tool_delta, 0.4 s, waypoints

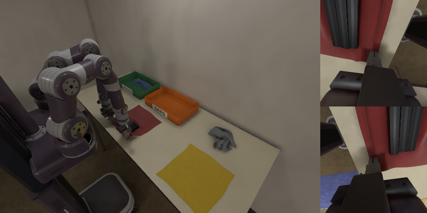R -230 734 638, 0 100 0, 73 0 69, 2. L -360 736 777, 0 100 0, -73 0 -69, 1. Base. Camera 760, -2 62 78, 100 3 0

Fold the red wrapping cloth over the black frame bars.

R500503495501500500502 L500497493499500500499
